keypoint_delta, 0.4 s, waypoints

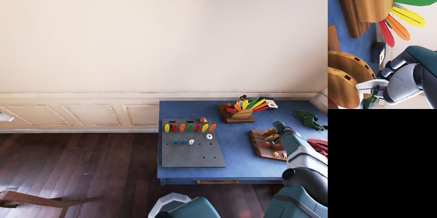R 804 671 365, 75 66 -1, 5 -4 100, 2, tips 16 37 124, 21 53 125, 4 53 125. Base. Head 70 50. Camera 855, 0 77 64, 100 0 0

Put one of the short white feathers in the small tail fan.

R500500500500501492501500507t500495500i500504500m500505500 B500500500 E499500
